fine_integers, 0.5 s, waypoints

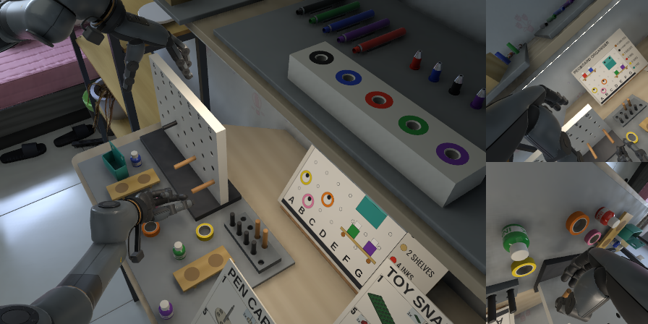R 635 -83 94, 98 -1 -19, -12 76 -64, 27, tips 17 25 123, 25 69 125, 6 69 125, -13 40 66. L 631 -37 432, 0 0 -100, -100 0 0, 96, tips 17 13 122, 29 -106 123, 6 -107 125, -18 -107 121. Camera 476 -727 921, 30 62 -73, 90 -44 0
63459,-8350,9422,-6186,16786,-5243,2690,1667,2526,12317,2549,6859,12462,560,6873,12462,-1313,4038,6627,63051,-3717,43232,22222,-22196,-7,9600,1686,1263,12196,2906,-10596,12349,560,-10688,12460,-1799,-10704,12098

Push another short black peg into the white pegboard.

63761,-11525,9634,-2966,20556,-4522,2708,1677,2536,12318,2573,6863,12461,560,6893,12459,-1334,4044,6579,63021,-3749,43249,22213,-22212,-6,9600,1686,1263,12196,2906,-10596,12349,560,-10688,12460,-1799,-10704,12098
